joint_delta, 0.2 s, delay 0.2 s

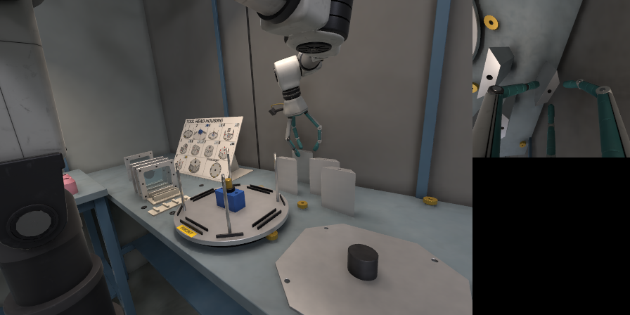R joints 82 11 -85 46 -110 75 -132, 756 -34 129, 27 -5 -96, 94 -19 27, 59, tips 0 -36 199, 31 18 199, -31 18 199. Torso joints 421. Base. Camera 19 -424 328, 67 70 -25, 70 -71 -10

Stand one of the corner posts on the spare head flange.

R489502495505495488507501t500500500i500500500m500500500 B500500500
